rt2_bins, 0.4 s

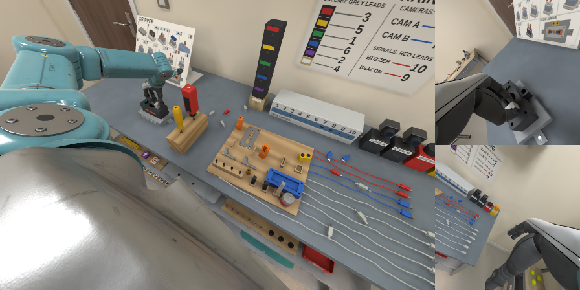R 369 -449 405, 0 0 -100, 100 0 0, 96, tips 15 -12 123, 21 106 124, 4 106 125. L 340 681 91, -1 -1 -100, 23 -97 1, 11, tips 15 -33 124, 21 -59 125, 4 -59 125. Base. Head 45 52. Camera 98 53 570, 43 43 -79, 71 -71 0

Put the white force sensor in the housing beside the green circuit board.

0 128 128 128 128 128 128 0 128 128 128 128 128 128 128 128 128 128 128 123 128 128 128 255 128 128 128 128 128 128 128 128 128 128 128 128 128 128
